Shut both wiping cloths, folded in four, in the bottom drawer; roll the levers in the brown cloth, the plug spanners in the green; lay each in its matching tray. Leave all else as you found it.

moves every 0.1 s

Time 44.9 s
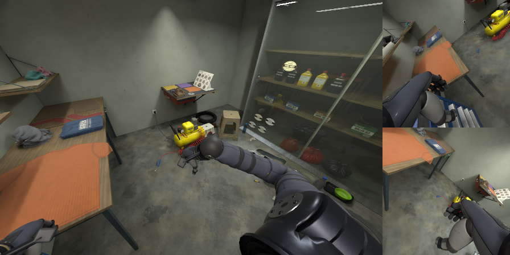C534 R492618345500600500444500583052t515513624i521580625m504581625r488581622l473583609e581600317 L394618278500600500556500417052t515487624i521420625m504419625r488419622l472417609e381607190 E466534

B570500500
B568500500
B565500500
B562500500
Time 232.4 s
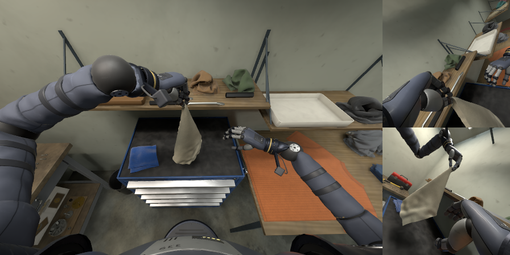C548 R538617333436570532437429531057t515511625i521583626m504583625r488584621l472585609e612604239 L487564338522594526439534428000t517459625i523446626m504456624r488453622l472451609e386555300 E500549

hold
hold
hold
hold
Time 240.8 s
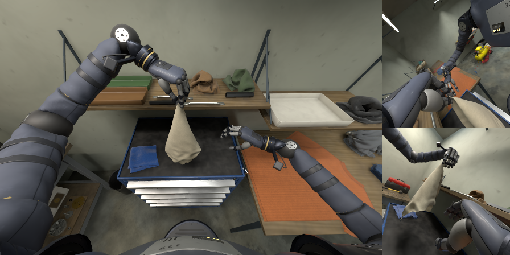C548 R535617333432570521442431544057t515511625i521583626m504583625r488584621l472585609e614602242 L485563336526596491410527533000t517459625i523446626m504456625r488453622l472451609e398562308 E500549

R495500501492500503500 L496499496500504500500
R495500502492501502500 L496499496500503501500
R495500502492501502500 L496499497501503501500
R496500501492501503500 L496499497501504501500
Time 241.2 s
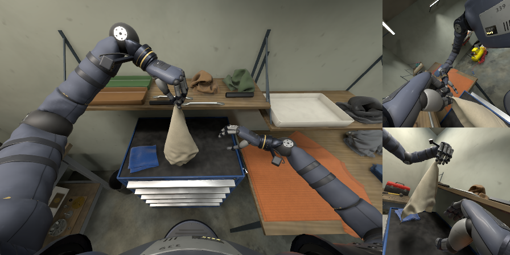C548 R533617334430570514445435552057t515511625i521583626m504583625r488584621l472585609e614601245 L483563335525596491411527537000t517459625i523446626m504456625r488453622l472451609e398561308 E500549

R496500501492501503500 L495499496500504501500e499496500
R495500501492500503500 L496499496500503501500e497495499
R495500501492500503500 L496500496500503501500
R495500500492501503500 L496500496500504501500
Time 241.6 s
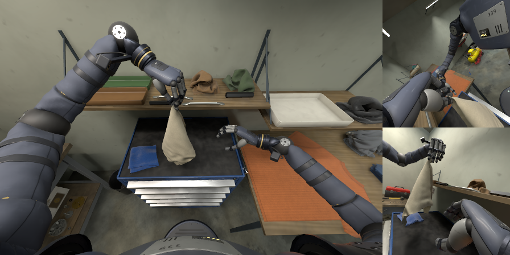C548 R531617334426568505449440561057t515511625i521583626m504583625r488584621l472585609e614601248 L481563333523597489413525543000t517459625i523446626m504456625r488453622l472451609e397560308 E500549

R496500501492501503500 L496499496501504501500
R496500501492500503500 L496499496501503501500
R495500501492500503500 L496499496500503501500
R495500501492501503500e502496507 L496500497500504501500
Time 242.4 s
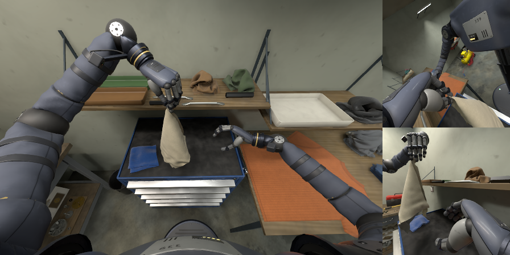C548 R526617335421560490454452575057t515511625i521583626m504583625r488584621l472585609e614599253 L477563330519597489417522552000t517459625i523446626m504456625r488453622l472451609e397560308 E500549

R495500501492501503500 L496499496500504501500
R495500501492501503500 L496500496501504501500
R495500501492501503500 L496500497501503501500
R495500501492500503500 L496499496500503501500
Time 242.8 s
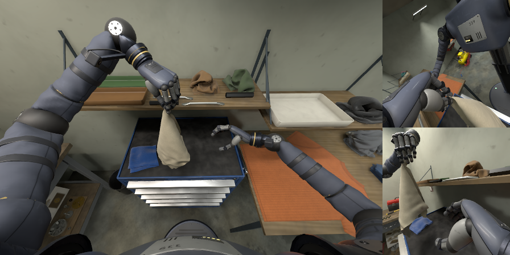C548 R524617335418556485457459580057t515511625i521583626m504583625r488584621l472585609e613599255 L476563328518598489419521556000t517459625i523446626m504456625r488453622l472451609e397559307 E500549

R495501501492500503500 L496499496500504501500
R496500501492501503500 L496499496501504500500
R496500500492501502500 L496500496501503501500
R496501500492500502500 L496500496500503501500
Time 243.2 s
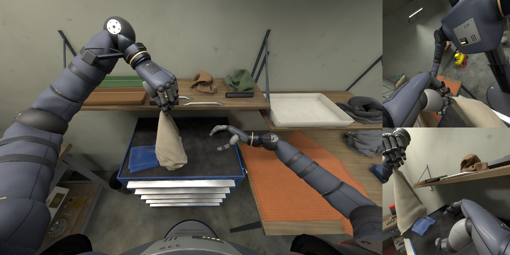C548 R522617335416550478459468586057t515511625i521583626m504583625r488584621l472585609e612599257 L474563326516598489423519560000t517459625i523446626m504456625r488453622l472451609e397559307 E500549

R496501501492500503500 L496499496500503501500
R495500501492501503500 L496499497500504501500
R495501501492501503500 L496499496501504501500
R495501501492501503500 L496500496501503500500
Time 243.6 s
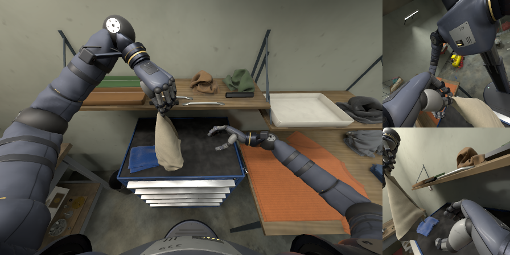C548 R520617335414543473461477589057t515511625i521583626m504583625r488584621l472585609e611600258 L472562325514598489426518565000t517458625i523446626m504456625r488453622l472451609e397559307 E500549

R495501501492501503500 L496499496500503501500
R495500501492500502500 L496499496500504501500
R495500501492500502500 L496499496501504501500
R495501501492501503500 L496500496501503501500
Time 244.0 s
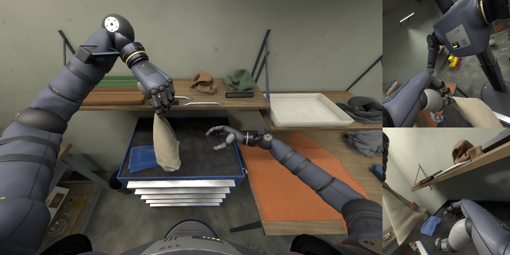C548 R518617336412536469463487592057t515511625i521583626m504583625r488584621l472585609e610600260 L470562323512599489429516568000t517458625i523446626m504456625r488453622l472451609e396559307 E500549

R495501501492501503500 L496499496500503501500
R495500501492501503500 L496499496500503501500
R496500501493500503500 L496499496501503500500
R497500500493500502500 L496500496501503500500
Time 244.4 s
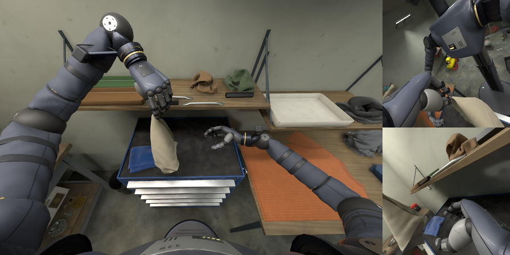C548 R516617336410528466463496593057t515511625i521583626m504583625r488584621l472585609e609601262 L468562322511599490432515572000t517458625i523446626m504455625r488453622l472451609e396558307 E500549

R497500500495500501500 L497500497500503501500
R498500501496501501500 L498500498
hold
R500500500
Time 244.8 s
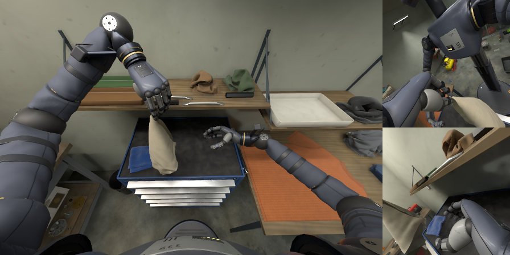C548 R515617336410525465464500593057t515511625i521583626m504583625r488584621l472585609e609601263 L467562321510599489433515573000t517458625i523446626m504455625r488453622l472451609e396558307 E500549

hold
hold
hold
hold
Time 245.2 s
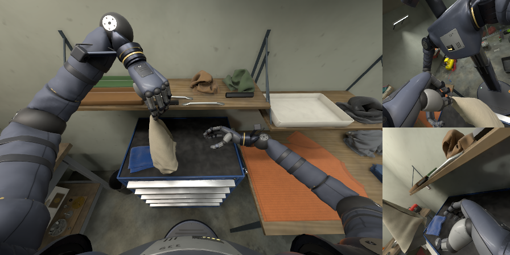C548 R515617336410525466464500593057t515511625i521583626m504583625r488584621l472585609e609601263 L467562321510599489433515573000t517458625i523446626m504455625r488453622l472451609e396558307 E500549

hold
hold
hold
hold
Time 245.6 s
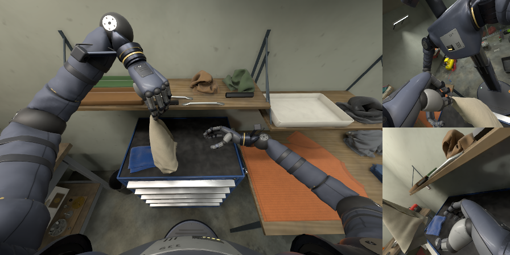C548 R515617336410525466464500593057t515511625i521583626m504583625r488584621l472585609e609601263 L467562321510599489433515573000t517458625i523446626m504455625r488453622l472451609e396558307 E500549

hold
hold
hold
hold
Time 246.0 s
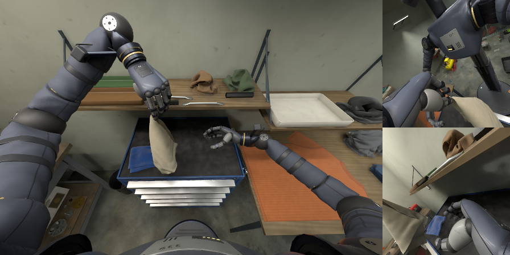C548 R515617336410525466464500593057t515511625i521583626m504583625r488584621l472585609e609601262 L467562321510599489433515573000t517458625i523446626m504455625r488453622l472451609e396558307 E500549

hold
hold
hold
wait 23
R500500500500499500500t500501500m500499500r500499500l500499500
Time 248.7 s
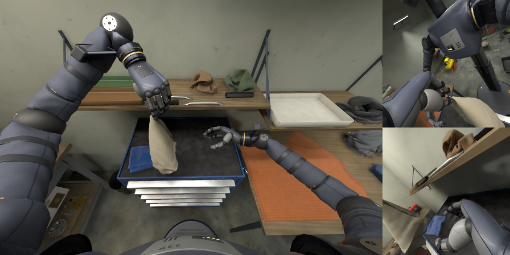C548 R515617336410525465464500593057t515511625i521583626m504583625r488584621l472585609e609601263 L467562321510599489433515573000t517458625i523446626m504455625r488453622l472451609e396558307 E500549

R499499500500498500500t500509500i500491500m500491500r500491500l500491500
R498498500500497500500t500512500i500488500m500488500r500488500l500489500
R497497501500496500500t500502500i500499500m500499500r500494500l500495500
R495497501501494499500t501509498i500496499m500497499r500495500l500497500
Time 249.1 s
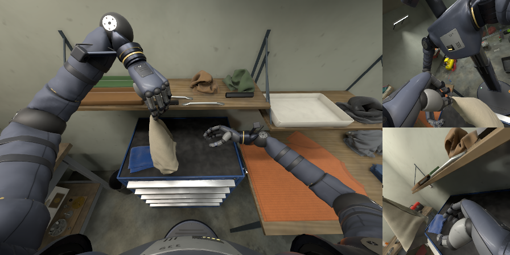C548 R514616336412525461459500591042t515518625i521576626m504576625r488574621l472576609e608601264 L467562321510599489433515573000t517458625i523446626m504455625r488453622l472451609e396558307 E500549

R494497501501493499500t500500499m500499500r500498500e495497514
R493497502500493499500t501508499i500492499m500495500
R491496502500493499500t500500501i500498500m500498500
R490497501501492499500t500504500i500499500
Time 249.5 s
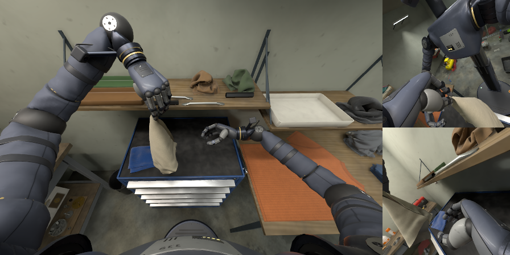C548 R511615336417527451450500586032t516524624i521570625m504572625r488572621l472574609e605600270 L467562321510599489433515573000t517458625i523446626m504455625r488453622l472451609e396558307 E500549

R489497500501492500500t500512498i500495499m500496499
R488497501501492499500t500499500i500501500m500499500
R487498501501492499500
R487498501500493499500
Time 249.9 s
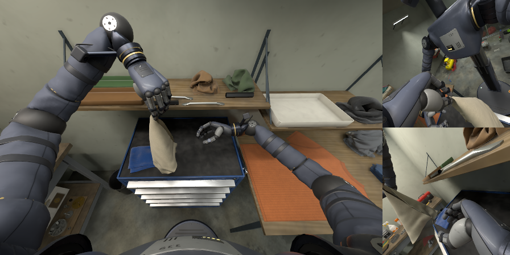C548 R506614337423528442440499580031t515525624i521570625m504570625r488572621l472574609e600601277 L467562321510599489433515573000t517458625i523446626m504455625r488453622l472451609e396558307 E500549

R487498502500493499500
R486498502501492499500
R486498501501492499500
R486498501501493499500
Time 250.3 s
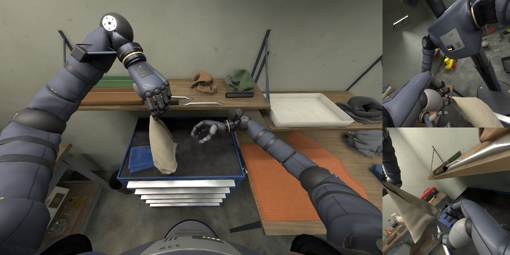C548 R500613337431530434431500572033t515523624i521571625m504571625r488572621l472574609e594601284 L467562321510599489433515573000t517458625i523446626m504455625r488453622l472451609e396558307 E500549

R485499501500493499500
R484500501500493499500
R482499501501495500500
R479500499
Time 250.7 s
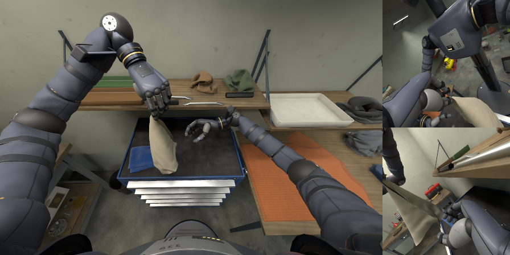C548 R493613337437531429425500566033t515523624i521571625m504571625r488572621l472574609e587600290 L467562321510599489433515573000t517458625i523446626m504455625r488453622l472451609e396558307 E500549

R478500497
R479500494e493501505
R479500492
R480501490
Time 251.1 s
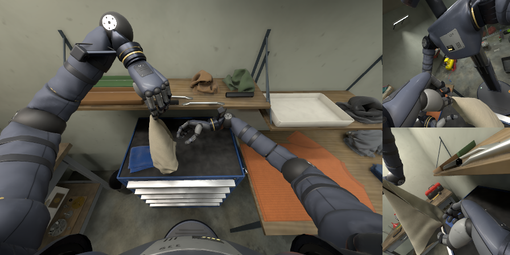C548 R484613335437531429425500566033t515523624i521571625m504571625r488572621l472574609e583601292 L467562321510599489433515573000t517458625i523446626m504455625r488453622l472451609e396558307 E500549

R485501488
R490501486
R494501486
R497500489
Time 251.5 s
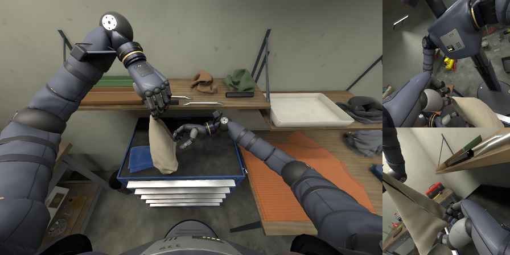C548 R480614329437531429425499566033t515523624i521571625m504571625r488572621l472574609e583603290 L467562321510599489433515573000t517458625i523446626m504455625r488453622l472451609e396558307 E500549

R500500494 L500500500
hold
hold
hold
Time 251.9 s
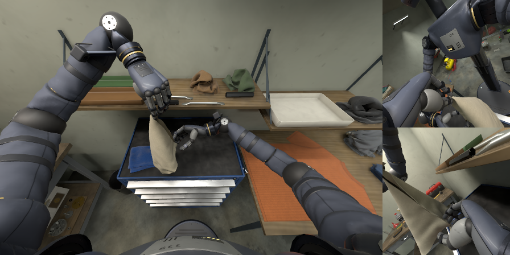C548 R480614328437531429425500566033t515523624i521571625m504571625r488572621l472574609e583603289 L467562321510599489433515573000t517458625i523446626m504455625r488453622l472451609e396558307 E500549

hold
hold
hold
hold
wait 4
